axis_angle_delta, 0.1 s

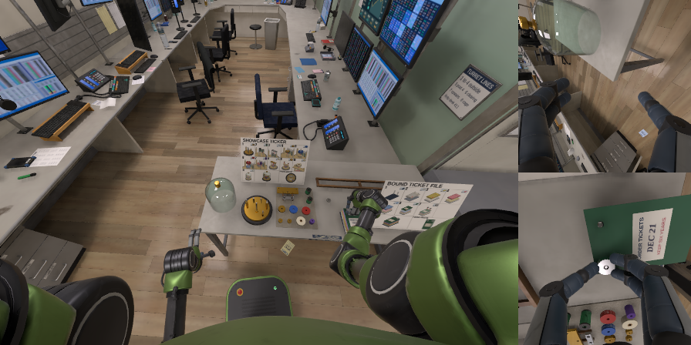R 460 -548 79, -6 2 -100, -99 16 6, 14, tips 0 -16 144, 12 15 146, -12 15 145. L 327 241 176, 70 7 -71, -71 -6 -70, 98, tips 0 58 145, 12 -57 146, -12 -57 147. Base. Camera 105 -8 989, 58 -5 -81, -9 -100 0

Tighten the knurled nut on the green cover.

right position: 0.0 -0.1 0.0; rotation: -0.03 -0.04 -1.00 19.2; gripper: 0.0; thumb: 0.0 2.2 -1.1; index: 0.0 -1.7 -0.7; middle: 0.0 -1.7 -0.7
left position: 0.0 0.0 0.0; rotation: -0.90 -0.39 -0.20 0.1; gripper: 9.9; thumb: 0.0 0.0 0.0; index: 0.0 -0.1 0.0; middle: 0.0 0.0 0.0
base: 0.0 0.0 0.0
